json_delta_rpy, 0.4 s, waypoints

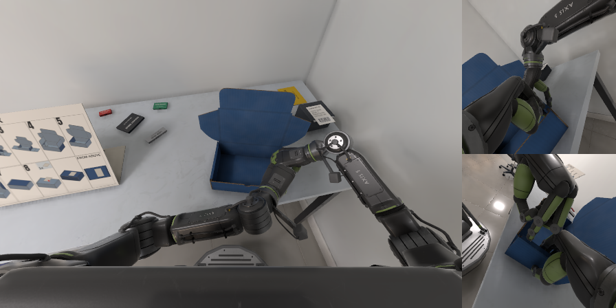R 405 -179 839, 1 12 -99, 8 99 12, 14, tips 13 27 122, 21 57 125, 4 56 125, -12 56 120, -28 76 109. L 352 -172 893, 39 -27 -88, -72 50 -48, 0, tips 21 -44 80, 18 -45 124, 6 -44 75, -10 -40 67, -22 -39 60. Base. Head 0 55. Camera 94 -2 1418, 57 0 -82, 0 -100 0

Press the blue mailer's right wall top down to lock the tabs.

{"right": {"position": {"x": -1.0, "y": 0.5, "z": 0.4}, "grip": 0.00, "thumb": {"thumb_x": 3.3, "thumb_y": 5.5, "thumb_z": 2.9}, "index": {"index_x": -0.9, "index_y": -17.1, "index_z": -9.0}, "middle": {"middle_x": 1.0, "middle_y": -14.9, "middle_z": -11.6}, "ring": {"ring_x": 1.6, "ring_y": -17.7, "ring_z": -12.0}, "little": {"little_x": 0.1, "little_y": 0.0, "little_z": 0.0}}, "left": {"position": {"x": -0.9, "y": 0.4, "z": -4.3}, "rotation": {"roll": 0.4, "pitch": 0.4, "yaw": -0.4}, "thumb": {"thumb_x": 0.7, "thumb_y": 0.1, "thumb_z": 0.3}, "index": {"index_x": 0.1, "index_y": 2.6, "index_z": -1.3}, "middle": {"middle_x": 0.0, "middle_y": 0.0, "middle_z": -0.1}, "ring": {"ring_x": 0.1, "ring_y": 0.2, "ring_z": 0.4}, "little": {"little_x": 0.2, "little_y": 0.8, "little_z": 0.5}}, "base": {"forward": -0.6, "left": -0.7, "turn_left": 0.0}}
